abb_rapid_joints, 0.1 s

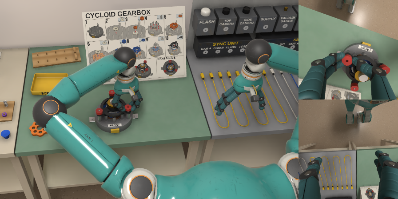R joints 139 66 -47 117 131 -115 7, 346 -136 205, 0 0 -100, 0 100 0, 126, tips 0 -75 146, 12 74 147, -12 74 147. L joints 150 82 -97 108 -64 90 160, 489 224 93, 1 -3 -100, -26 96 -3, 16, tips 0 17 145, 12 -16 146, -12 -17 146. Torso joints 281. Base. Camera -418 302 1081, 68 -12 -72, -13 -99 4
T_ROB_R: MoveAbsJ [138.6,66.5,-47.3,117.1,130.9,-115.1,6.5], vmax, fine, tool0;
T_ROB_R: g_MoveTo 126.1;
T_ROB_R: Set_thumb [0.0,-74.9,145.6];
T_ROB_R: Set_index [11.5,73.6,146.7];
T_ROB_R: Set_middle [-11.5,73.6,146.7];
T_ROB_L: MoveAbsJ [150.2,82.4,-96.7,108.2,-64.3,90.1,160.1], vmax, fine, tool0;
T_ROB_L: g_MoveTo 15.8;
T_ROB_L: Set_thumb [0.0,16.5,144.9];
T_ROB_L: Set_index [11.5,-16.2,146.2];
T_ROB_L: Set_middle [-11.5,-16.6,146.0];
Set_torso [280.6];
Set_base [0.0,0.0,0.0];

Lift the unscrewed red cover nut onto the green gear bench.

T_ROB_L: MoveAbsJ [150.4,82.3,-96.6,107.9,-64.1,90.5,159.9], vmax, fine, tool0;
T_ROB_L: g_MoveTo 1.0;
T_ROB_L: Set_thumb [0.0,1.5,138.5];
T_ROB_L: Set_index [11.5,-4.7,142.3];
T_ROB_L: Set_middle [-11.5,-5.7,142.1];
